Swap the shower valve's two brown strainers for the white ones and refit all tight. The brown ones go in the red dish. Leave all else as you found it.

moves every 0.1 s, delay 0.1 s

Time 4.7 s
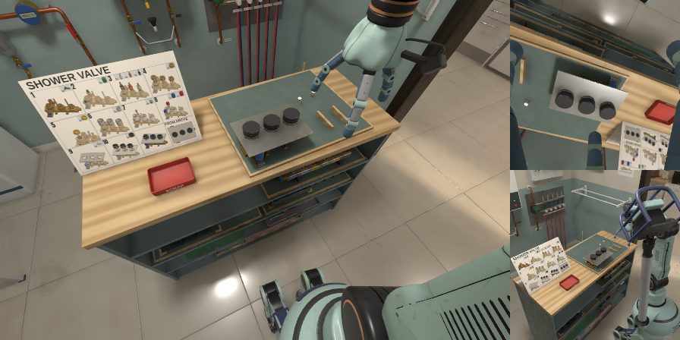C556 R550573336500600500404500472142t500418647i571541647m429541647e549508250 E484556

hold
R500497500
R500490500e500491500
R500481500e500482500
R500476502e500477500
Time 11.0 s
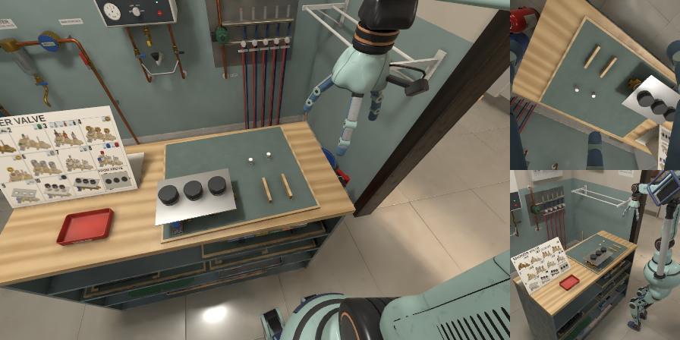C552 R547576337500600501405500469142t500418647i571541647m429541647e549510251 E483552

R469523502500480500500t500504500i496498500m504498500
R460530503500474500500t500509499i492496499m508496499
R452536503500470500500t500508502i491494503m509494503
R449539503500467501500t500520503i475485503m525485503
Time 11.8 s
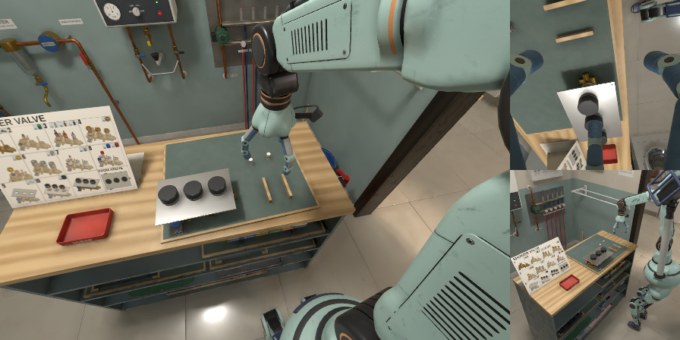C552 R510604340501600500459500409109t500436647i554531648m447531648e546512265 E483552

R446540504500466501500t500511500i497498500
R448540503500466502500t500510500i492495500m508495500
R451538503500468502500t500509500i491495500m510494500
R457534503500472501500t500506500i496498500m504497500
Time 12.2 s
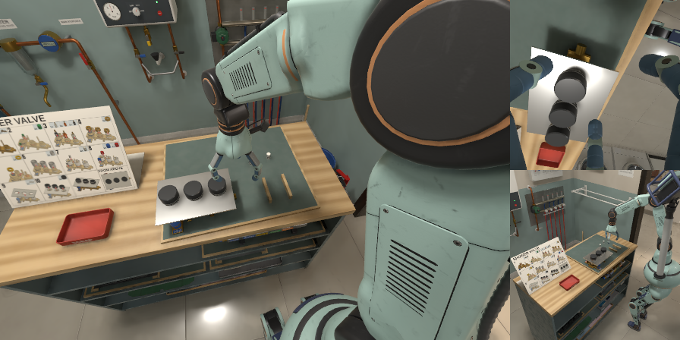C552 R487622341501600499509499400091t500447647i547527647m453527647e534517279 E483552

R469527503501480501500t500505500i496498500m504497500
R480520502501487502500t500506499i486492498m514492498
R492510500t500501500i497498500m502499500
R498503500500498501500
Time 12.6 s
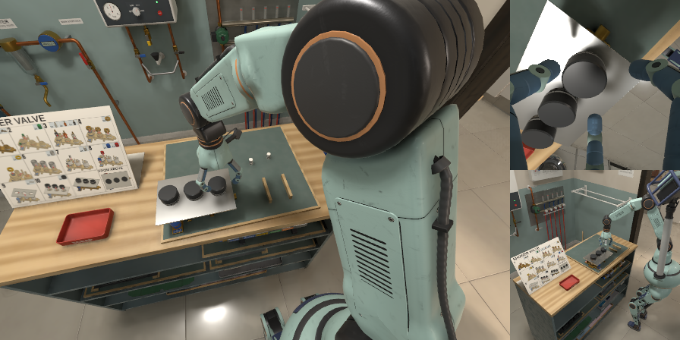C552 R475632342500600500535500406071t500454646i537521646m463521646e524524287 E483552

Ri505503501m495503501
hold
R499502501
R495509502
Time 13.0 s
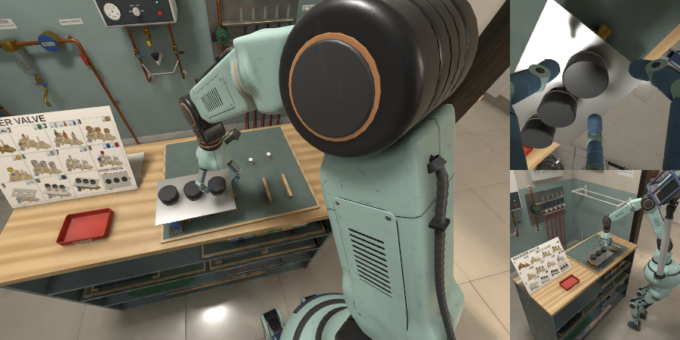C552 R475632342500600500536500407077t500453647i540523647m460523647e524524287 E483552

R491518504
R493523503
R498522501
R500514499
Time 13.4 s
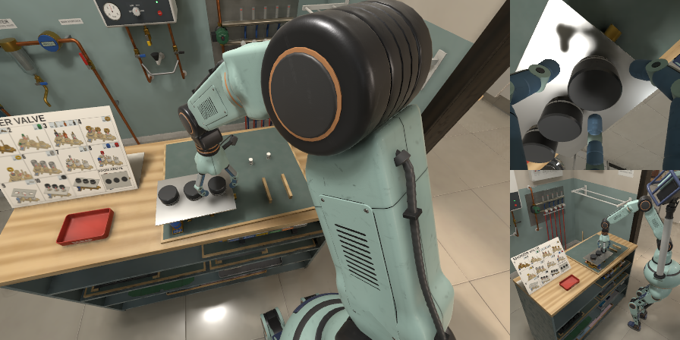C552 R472640343500600500536500407077t500453647i540523647m460523647e520527290 E483552

hold
R500500500
Rt500505500i496497500m504498500
hold
Rt500505500i495497500m504498500
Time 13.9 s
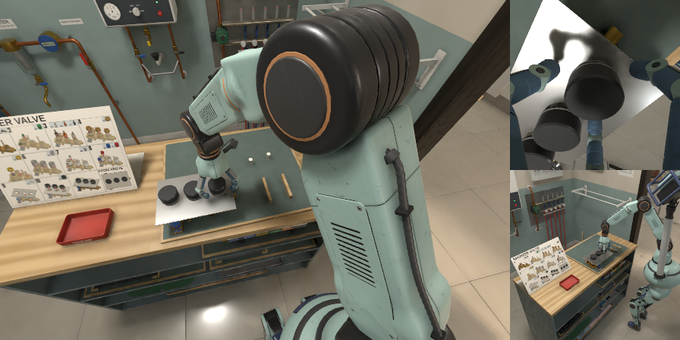C552 R472642343500600500536500407076t500454647i540523647m460523647e519528292 E483552

Rt500505500i495498500m504497500
Rt500505500i495498500m504497500
Rt500505500i495497500m505497500
Rt500505500i495497500m505498500
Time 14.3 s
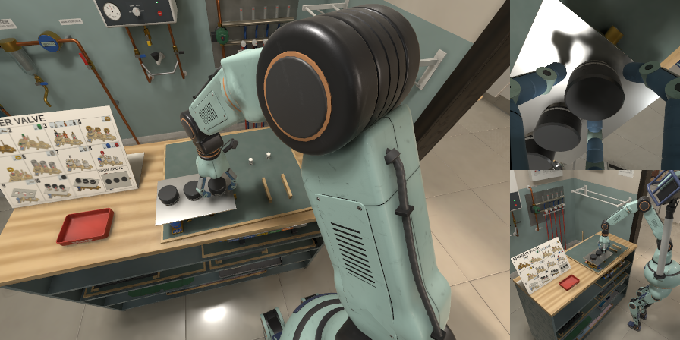C552 R472642343500600500536500407063t500461647i534520647m465520647e519528291 E483552

Rt500505500i495497500m505498500
Rt500505500i495497500m505497500
Rt500501500i495497500m501500500
Rt500509497i488493495m512493496
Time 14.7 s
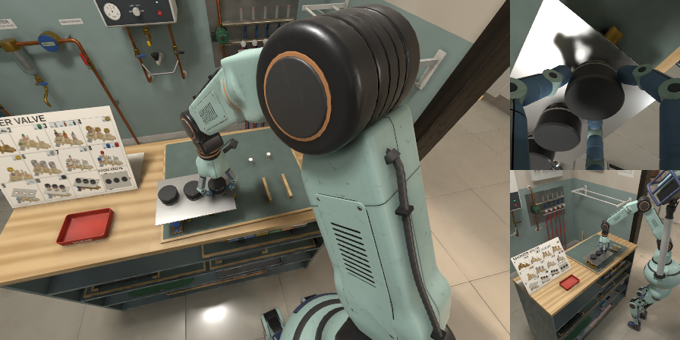C552 R472642343500600500536500407053t500465647i529516647m469518647e519528291 E483552

Rt500519493i476486488m524486489
Rt500527488i468481481m533481482
R500500500t500526489
Ri469482482
Rm531481483
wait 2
R500495500
R500490500
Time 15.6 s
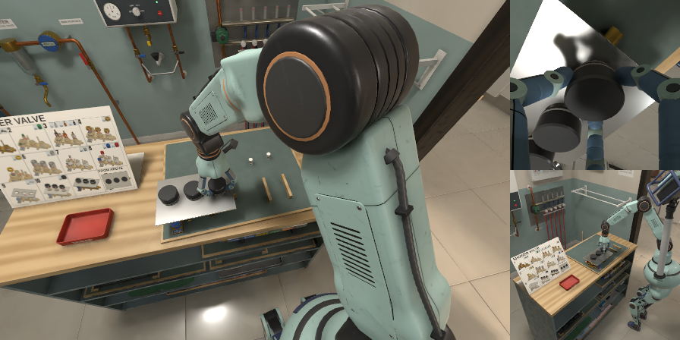C552 R472642343500600500536500407049t500467646i527515646m471517646e519528292 E483552

R500486500
R499485499
R496479496
R492475491
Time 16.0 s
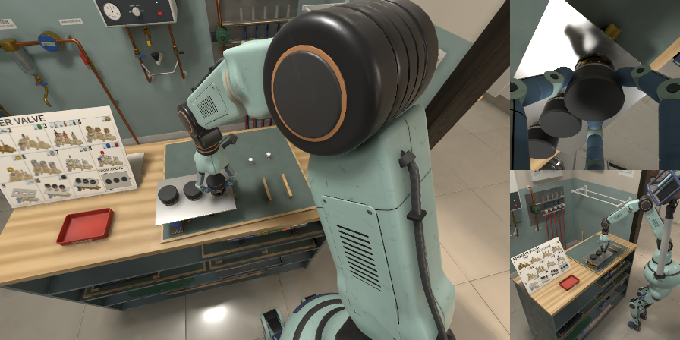C552 R472636343500600500536500407049t500468646i527516646m471517646e521527290 E483552

R490479488
R490487488
R493493492
hold
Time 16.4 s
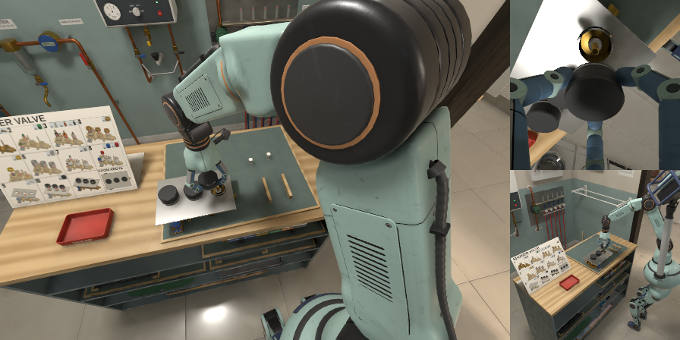C552 R468628338500600500536500407049t500468646i527516646m471517646e522524285 E483552

hold
hold
R501500510500501500500
R503500523500502500500
R505501537500504500500
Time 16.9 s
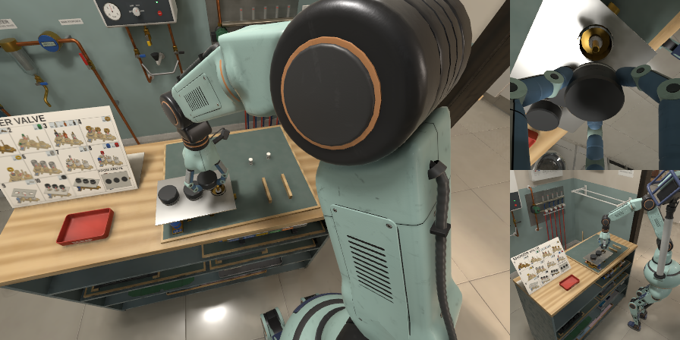C552 R468628339500600500535500406049t500468646i527516646m471517646e522524286 E483552

R507502548500505500500
R508502558500505500500
R509502562500506500500
R509501564501506500500
